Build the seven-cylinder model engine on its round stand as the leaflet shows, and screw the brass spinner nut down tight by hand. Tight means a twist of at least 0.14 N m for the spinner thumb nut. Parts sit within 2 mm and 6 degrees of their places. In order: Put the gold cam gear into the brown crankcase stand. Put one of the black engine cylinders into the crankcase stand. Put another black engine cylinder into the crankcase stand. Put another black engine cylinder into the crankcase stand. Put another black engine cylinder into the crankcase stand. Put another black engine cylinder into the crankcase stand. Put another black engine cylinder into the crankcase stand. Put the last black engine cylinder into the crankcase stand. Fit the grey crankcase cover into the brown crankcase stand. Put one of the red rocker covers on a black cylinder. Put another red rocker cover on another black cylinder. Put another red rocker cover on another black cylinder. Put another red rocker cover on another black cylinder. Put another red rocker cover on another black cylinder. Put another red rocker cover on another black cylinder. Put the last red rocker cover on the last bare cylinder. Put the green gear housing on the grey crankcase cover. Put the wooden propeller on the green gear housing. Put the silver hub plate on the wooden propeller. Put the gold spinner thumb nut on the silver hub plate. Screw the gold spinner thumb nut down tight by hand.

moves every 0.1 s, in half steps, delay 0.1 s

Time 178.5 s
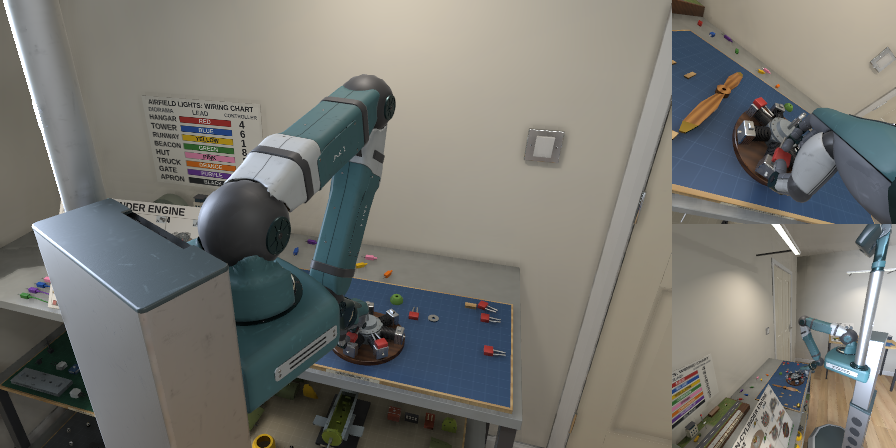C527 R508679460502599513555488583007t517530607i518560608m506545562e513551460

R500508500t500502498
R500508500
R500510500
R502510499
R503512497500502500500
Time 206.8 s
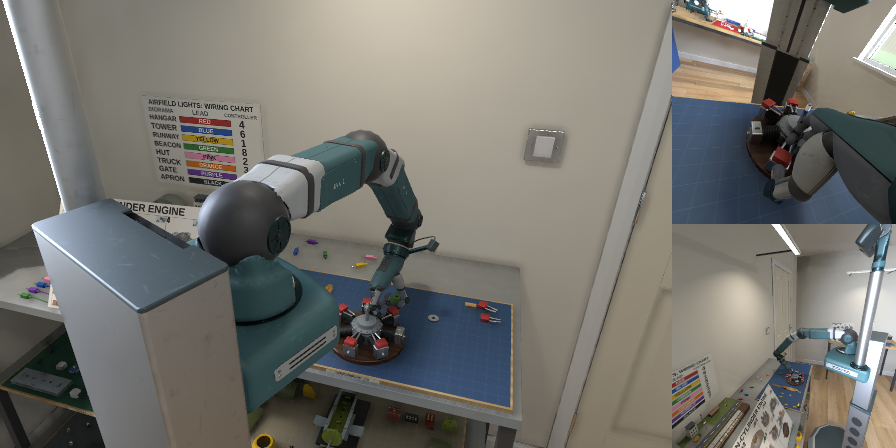C527 R533683486521594471420499440022t517522606i516575608m507544574e512576463

R514476504504514486500i500498499
R526476510508526475500i500498499
R538480515514542463500
R549486519517556455500i500499500
R559492522520564452500
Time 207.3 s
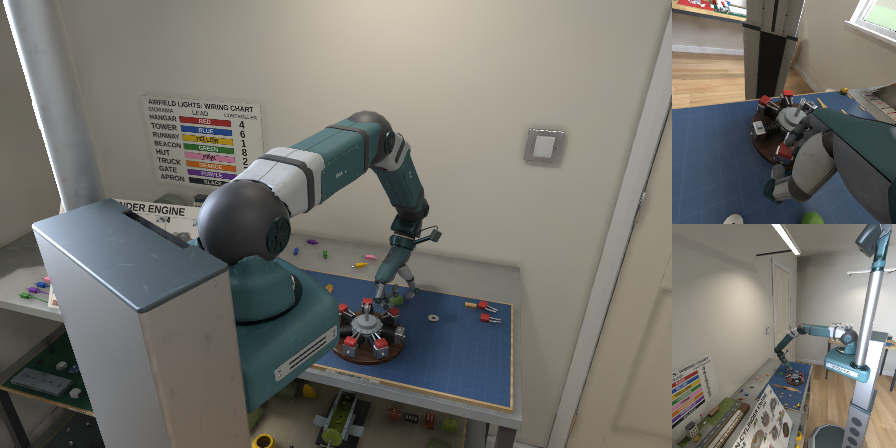C527 R540678489534590472411521460021t517522606i517572607m507544574e514567462

R563496523523570453500
R564496525526574456500
R566494524528576459500
R566496524529578463500
R567496522533578468500
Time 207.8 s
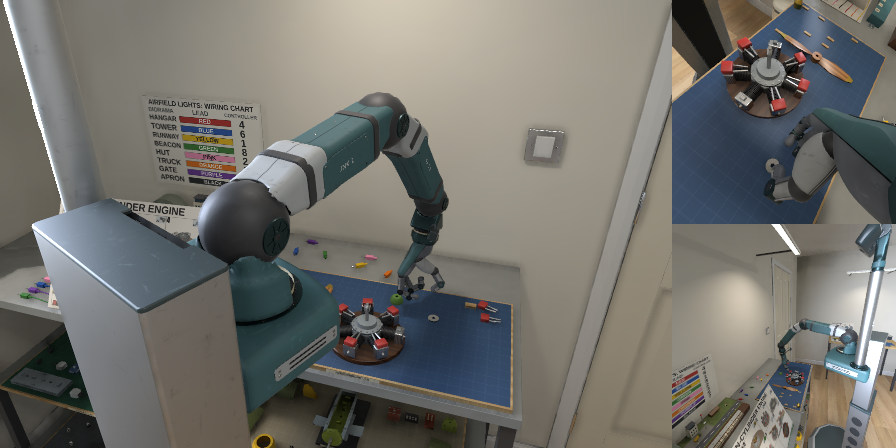C527 R556676495546580463422557526020t517522606i517571607m507544574e519558458

R569494524536578471500
R569492524538578474500
R569494521542578479500
R569492521546578480500
R569492518549578484500
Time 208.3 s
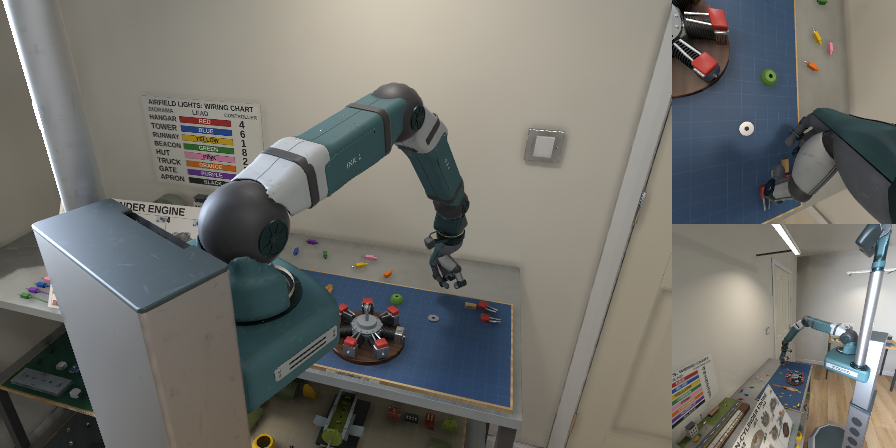C527 R572675500538583458468554578020t517522606i517571607m507544574e525553453

R569494518550574488500
R566496518552570491500
R558502514549560494500
R547508510543548496500
R533514506532532497500
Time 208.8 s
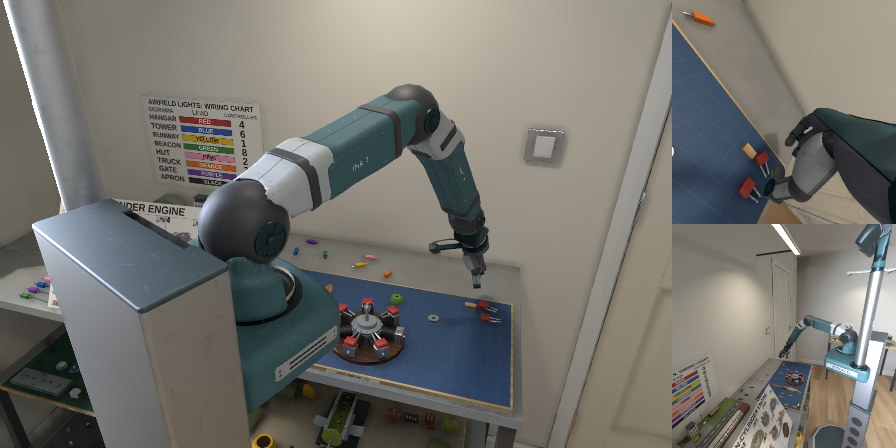C527 R589674505524595479534512593020t517522606i517571607m507544574e530552448

R519516505519518498500
R508512501509508498500
hold
R500502500
hold
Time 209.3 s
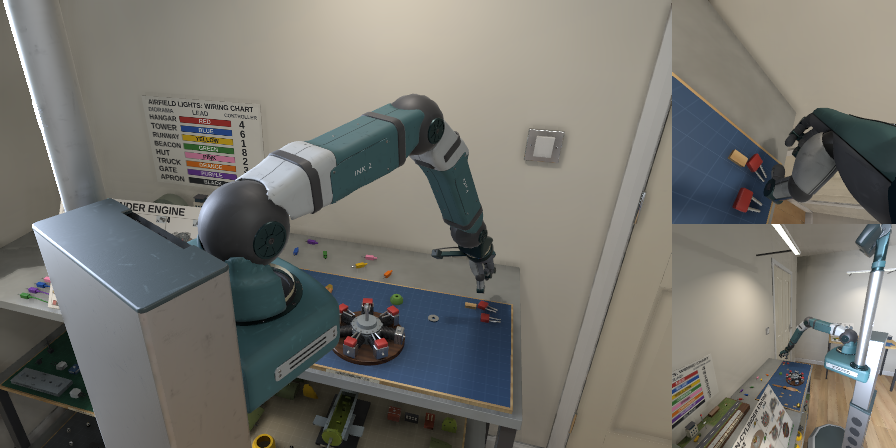C527 R593677506523597489546500589020t517522606i517571607m507544574e532556447

hold
Rt500500501i499501502
Rt501495509i498508511
Rt501484517i498521517
Rt499473516i499527513
Rt500473509i501521506
Rt499481501
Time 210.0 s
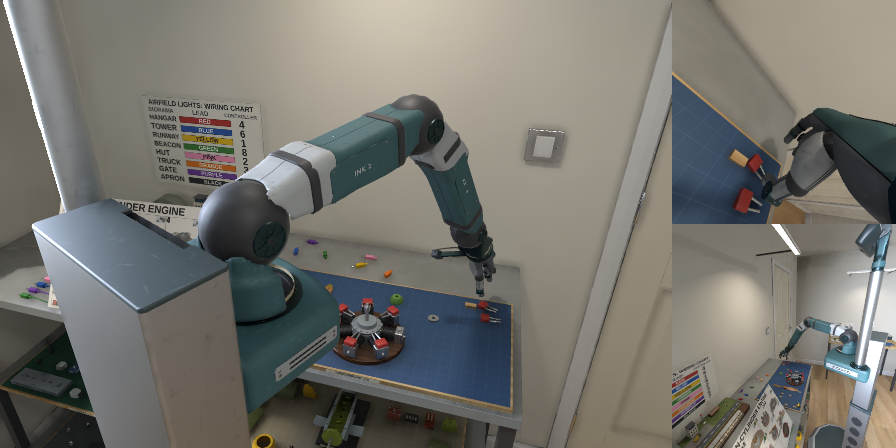C527 R593677506523597488545500589045t517507622i514592624m507544574e532556447

Rt499491499i501506499
Rt498496499
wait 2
Rt500512501i500487501
Rt500511501
Rt500514501i500487501
